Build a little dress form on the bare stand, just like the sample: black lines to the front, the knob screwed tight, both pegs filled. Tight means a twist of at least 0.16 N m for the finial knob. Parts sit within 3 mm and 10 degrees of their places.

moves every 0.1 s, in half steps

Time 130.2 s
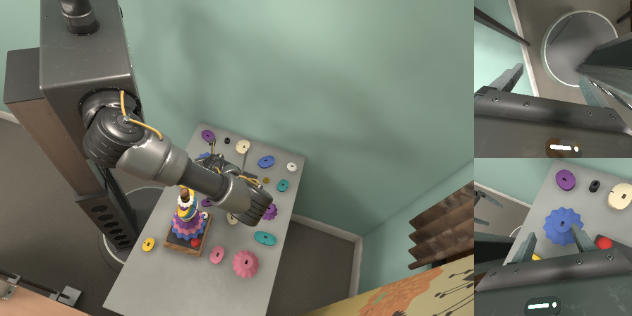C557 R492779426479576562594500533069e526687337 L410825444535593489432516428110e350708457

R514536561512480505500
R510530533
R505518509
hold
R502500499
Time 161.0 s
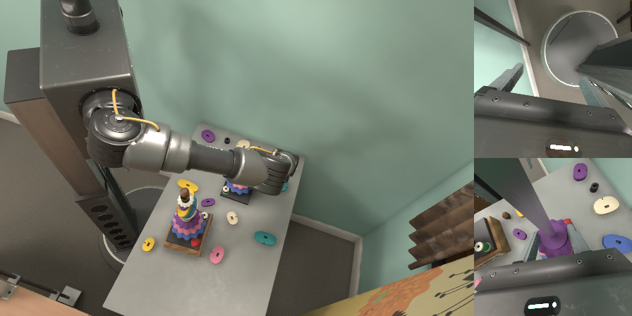C557 R529769408442572539555499583062e536669349 L410825445535593489432516428110e350708457

hold
hold
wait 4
R507492496
R516480489
R530462475
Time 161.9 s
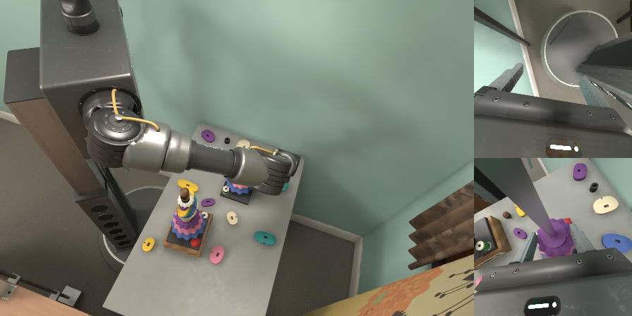C557 R530768407442572539555500583064e536668348 L410825445535593488432516428110e350708457

R540452459498506501505
R541454434498528501500
R530468412500552500506
R521482394500570500500
R514492392502574499500
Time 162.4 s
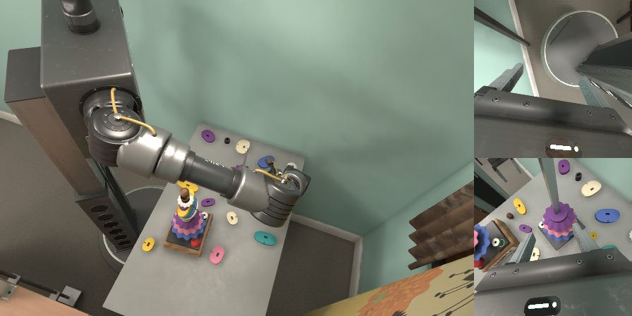C557 R538759393453573550573500568074e535661320 L410825445535593488432516428110e350708457

R508498400502566499500
R504502415502552499500
R502502441501530502500
R499504461
R501502481500502500500
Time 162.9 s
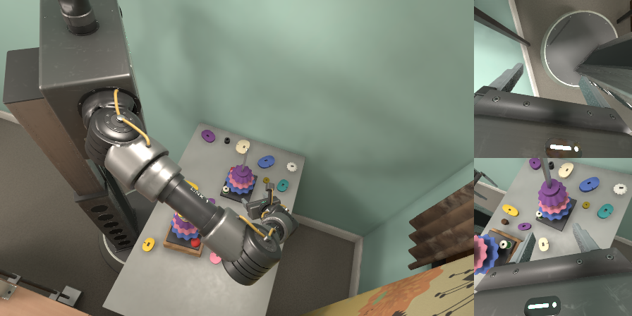C557 R540759371479572566595500531074e522661294 L410825445535593489432516428110e350708457

hold
hold
hold
hold
B500500497
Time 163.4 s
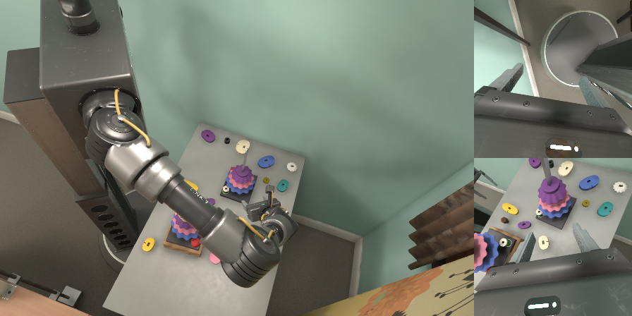C557 R540759370479572566595500531074e522661293 L410825445535593489432516428110e350708457

B500500488
B500500475
R499500496 B500500462
B500500450
B500500440
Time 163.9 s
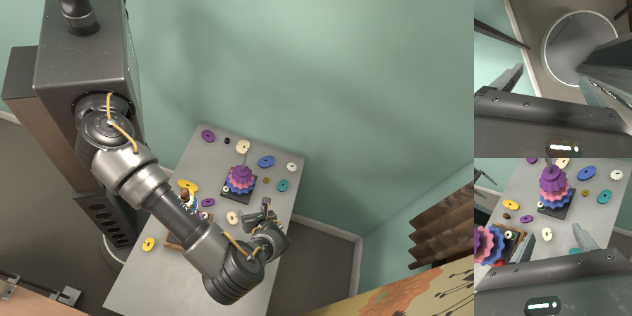C557 R536759357486572568598500521074e510661283 L414825444533593485425516435110e356708463

R497500499500502500500 B500500432
B500500427
B500500422
L500500500 B500500421
B500500421
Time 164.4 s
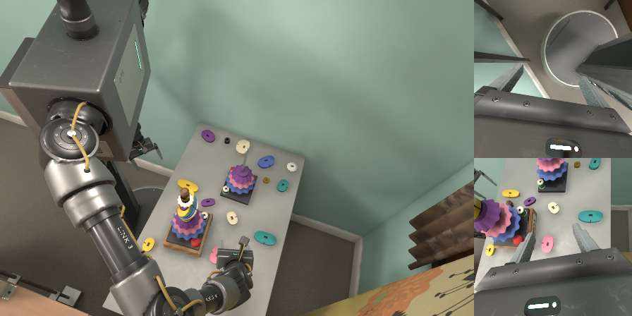C557 R521759329503572569600500496074e474661260 L424825442529593478412516455110e373708475

B500500425
B500500431
B500500439
B500500447
B500500459
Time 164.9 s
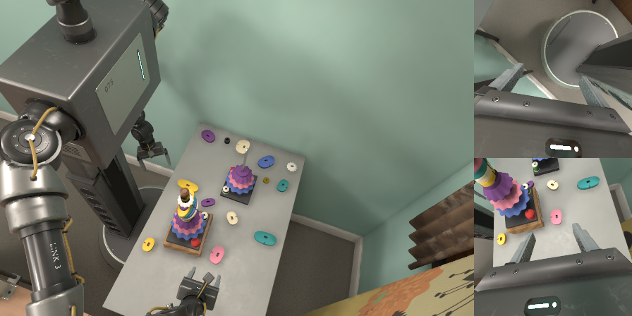C557 R497759302521572566595500470074e439661249 L434825437522593471403516480110e392708482

R502500501 B500500471
B500500484
R503500502500498500500
hold
hold
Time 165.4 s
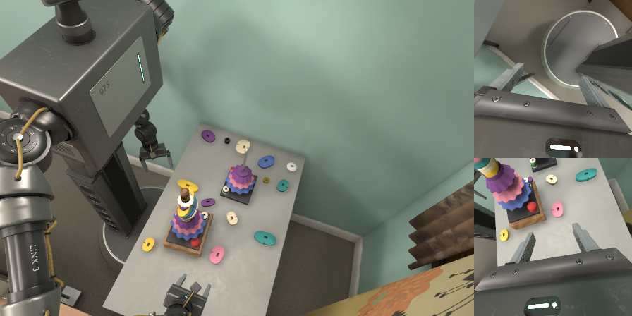C557 R492759297524572565594500465074e430661248 L436825436520593469402516486110e397708483

hold
hold
R489504509
R474510523
R447520543503500500500
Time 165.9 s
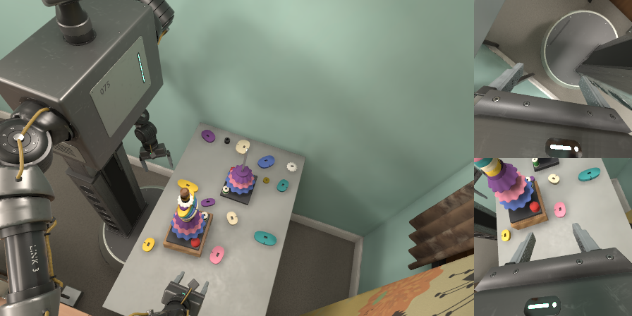C557 R490760299524572565594500465074e429662248 L436825436520593469402516486110e396708483

R426530560506500499493
R408538574510500497500
R399542583511500495486
R398544585511500495500
R397548586512500496500
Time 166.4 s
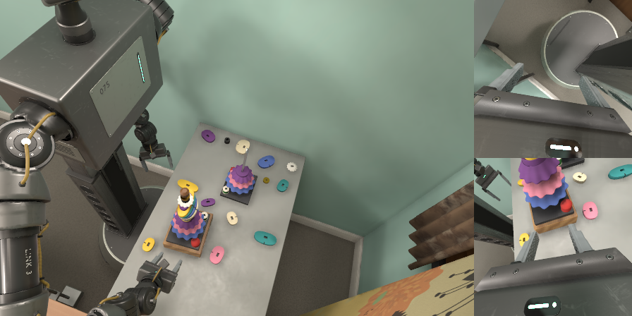C557 R468769317526567570594500465060e418671249 L436825436520593469402516486110e396708483

R398552585513500495500
R399558583513502495500e466564530
R412562572511502495500
R424564562507500497503
R451554541
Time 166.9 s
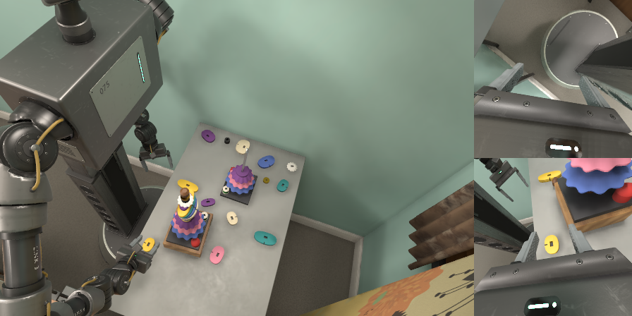C557 R444785338528559576594500465061e410687257 L436825436520593469402516486110e397708483

R474542523
R493524507500500500495
hold
hold
hold
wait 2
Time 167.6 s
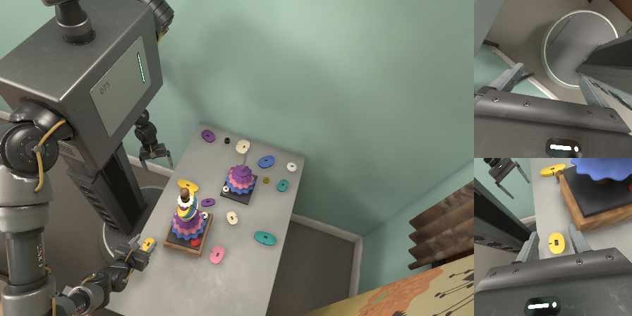C557 R442789339528559576594500465058e410691260 L436825436520593469402516486110e397708483

hold
R500510500500502500500
R499524502
R497544500500504500500
R496556499500506500500
R497552498
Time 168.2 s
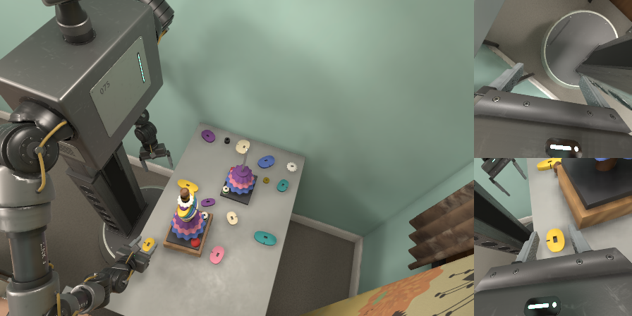C557 R442795339530559575593500463058e409697264 L436825436520593469402516486110e397708483

R498536499
R502518501
R502510501
hold
hold
